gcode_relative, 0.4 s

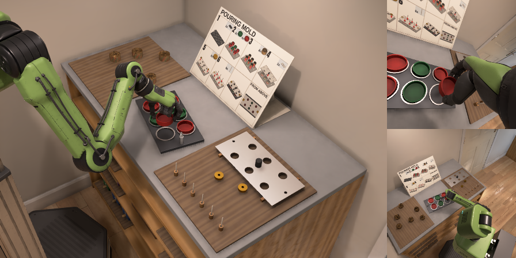R 418 -340 106, 0 0 -100, 62 -78 0, 53, tips 15 12 124, 24 79 125, 6 80 125, -10 43 56. Base. Camera -413 -1092 1120, 58 43 -69, 61 -79 1

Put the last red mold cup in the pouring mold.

G91 G1 X0.4 Y1.1 Z-48.1 A0.0 B0.2 C6.7 S38.7
